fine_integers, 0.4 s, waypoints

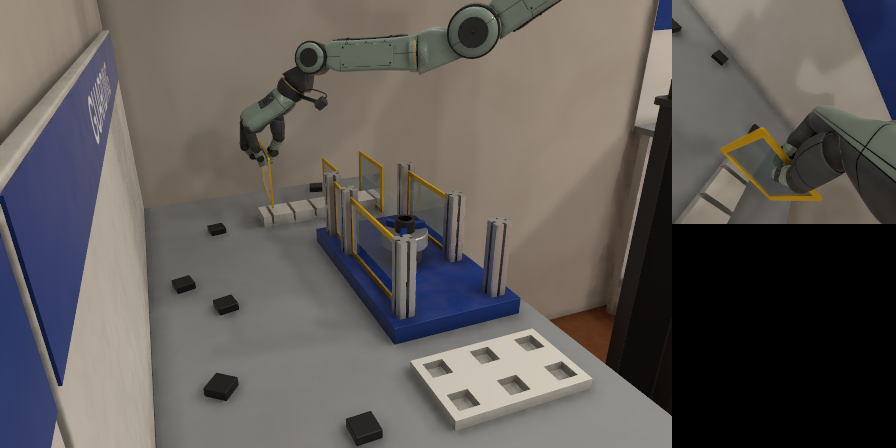R 796 -359 168, 3 -31 -95, 99 10 0, 0, tips 20 44 149, 27 62 151, 5 62 149, -17 60 145. Base. Camera 900 873 532, -20 -89 -41, -97 23 -4
79599,-35895,16787,19404,21480,-3097,0,1975,4359,14886,2661,6204,15065,485,6193,14906,-1672,6010,14526,0,0,0

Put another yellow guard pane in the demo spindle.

79379,-35520,26757,19412,21486,-3107,0,2074,5650,14475,2623,5306,14743,500,6039,14834,-1651,5874,14447,-17,0,-1
